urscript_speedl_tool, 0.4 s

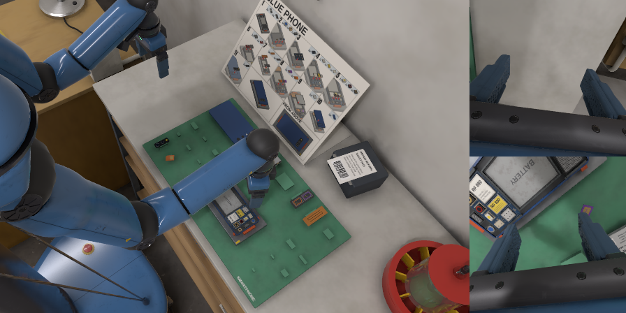R 106 1017 493, 0 100 0, -11 0 99, 76. L -180 937 854, 1 100 1, -63 0 78, 94. Base. Camera 1069, 5 86 50, 100 -6 0

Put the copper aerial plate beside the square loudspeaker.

speedl(in_tool([-0.190, -0.079, 0.009, 0.01, 0.00, 1.26]), a=5) # right
rq_move(48) # right
speedl(in_tool([0.000, 0.000, 0.000, 0.00, 0.00, 0.00]), a=5) # left
rq_move(0) # left
set_base([0.000, 0.000, 0.000])
